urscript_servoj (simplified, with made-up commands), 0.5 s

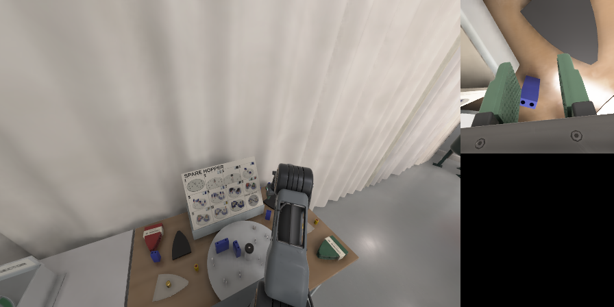R joints 40 51 85 16 28 -36, 520 -351 933, 30 -8 -95, -29 -96 -1, 39. Torso joints 594. Base. Camera 22 132 1643, 78 -33 -54, -39 -92 0
servoj([0.6940, 0.8863, 1.4887, 0.2804, 0.4901, -0.6320])
rq_move(150)
set_torso([0.594])
set_base([0.000, 0.000, 0.0000])

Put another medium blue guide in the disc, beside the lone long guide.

servoj([0.7317, 1.1872, 0.9748, 0.2585, 0.6065, -0.5453])
set_base([0.000, 0.000, -0.0002])
